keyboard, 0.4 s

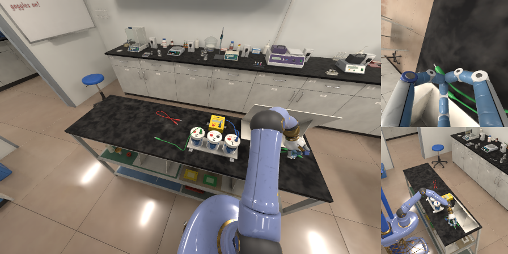R 617 652 386, 53 82 -21, -74 57 36, 2, tips 0 -7 130, 9 4 132, -9 3 132. Base. Head 15 47. Camera 704, 0 73 68, 100 0 0

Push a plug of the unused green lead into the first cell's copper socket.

> a22 r83 s10 i11 e14 l4 x2 thumb 0 3 -1 index -3 -1 -2 middle 2 -1 -2
